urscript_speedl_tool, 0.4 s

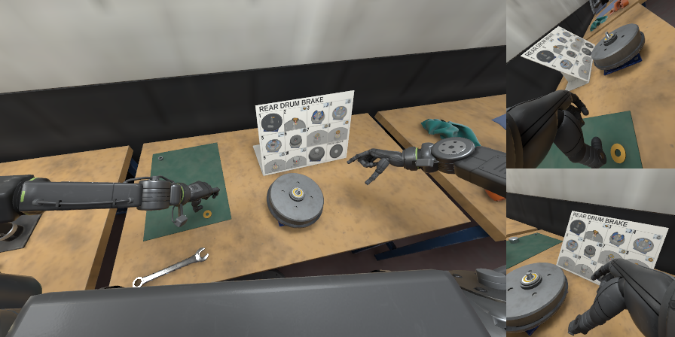R 345 453 313, -52 83 -20, -36 0 93, 51, tips 13 -4 105, 13 82 105, 5 37 63, -8 34 55, -18 32 50. L -154 540 240, 3 100 -2, -70 1 -71, 26, tips 13 -12 90, 13 -65 91, 5 -36 63, -8 -34 56, -18 -32 51. Base. Head -3 54. Camera 643, 0 81 58, 100 0 0

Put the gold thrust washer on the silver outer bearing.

speedl(in_tool([0.000, 0.000, 0.000, 0.00, 0.00, 0.00]), a=5) # right
rq_move(96) # right
set_thumb([0.000, 0.000, 0.000]) # right
set_index([0.000, 0.000, 0.000]) # right
set_middle([0.000, 0.000, 0.000]) # right
set_ring([0.000, 0.000, 0.000]) # right
set_little([0.000, 0.000, 0.000]) # right
speedl(in_tool([-0.027, 0.034, 0.084, -0.03, -0.07, 0.04]), a=5) # left
rq_move(173) # left
set_thumb([0.000, 0.000, 0.000]) # left
set_index([0.000, 0.000, 0.000]) # left
set_middle([0.000, 0.000, 0.000]) # left
set_ring([0.000, 0.000, 0.000]) # left
set_little([0.000, 0.000, 0.000]) # left
set_base([0.000, 0.000, 0.000])
set_head([0.00, 0.00])
